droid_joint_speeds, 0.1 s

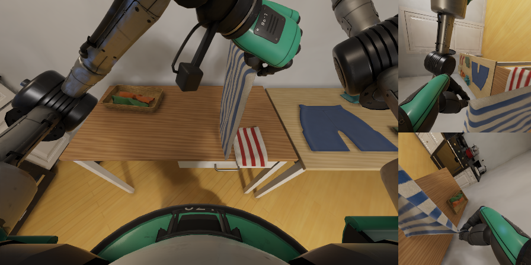R joints 93 16 -45 38 85 -90 -76, 649 -132 1294, 34 1 -94, -1 100 0, 0, tips 13 40 126, 16 53 126, 6 45 63, -10 43 56, -22 42 51. L joints 77 17 -55 119 68 -74 -33, 363 -133 1288, 64 -26 -72, 37 93 0, 0, tips 9 -44 124, 18 -49 125, 6 -45 63, -10 -43 56, -22 -42 51. Torso joints 386. Base. Head 0 52. Camera 83 0 1437, 60 0 -80, 0 -100 0

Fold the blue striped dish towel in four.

[-0.17, 0.01, 0.00, 0.17, -0.03, 0.11, 0.06, 1.00, 0.000, 0.000, 0.000, 0.000, 0.000, 0.000, 0.000, 0.000, 0.000, 0.000, 0.000, 0.000, 0.000, 0.000, 0.000, -0.13, 0.15, -0.03, 0.10, 0.01, 0.04, -0.06, 1.00, 0.000, 0.000, 0.000, 0.000, 0.000, 0.000, 0.000, 0.000, 0.000, 0.000, 0.000, 0.000, 0.000, 0.000, 0.000, 0.000, 0.000, 0.000, 0.00, 0.00, 0.00]
